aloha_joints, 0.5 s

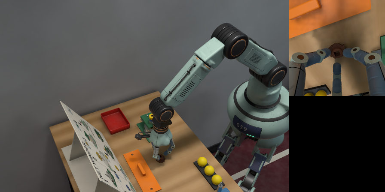R joints 20 35 91 5 45 140, 488 -184 38, -1 1 -100, -96 -29 0, 29, tips 0 -23 146, 19 11 146, -19 12 146. Torso joints 221. Base. Camera 1207 342 1118, -58 -49 -65, -65 76 0
[0.348, 0.602, 1.596, 0.090, 0.789, 2.442, 0.21, 0.000, -0.023, 0.146, 0.019, 0.011, 0.146, -0.019, 0.012, 0.146, 0.221, 0.000, 0.000, 0.000]

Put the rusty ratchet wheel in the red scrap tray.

[0.348, 0.608, 1.610, 0.090, 0.771, 2.441, 0.21, 0.000, -0.023, 0.147, 0.020, 0.012, 0.146, -0.020, 0.012, 0.146, 0.221, 0.000, 0.000, 0.000]
